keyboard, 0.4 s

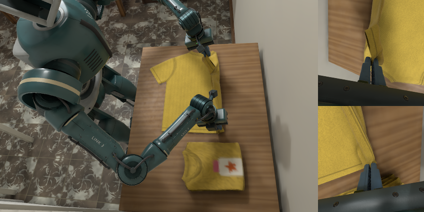R 102 872 320, 33 94 -3, 94 -33 -9, 3. L 85 806 642, 34 94 -3, -94 34 9, 5. Base. Camera 921, -14 89 44, 99 16 0

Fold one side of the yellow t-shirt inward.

R> a10 f7 w1 l4 x1 L> a30 f27 w2 k1 l4 z2
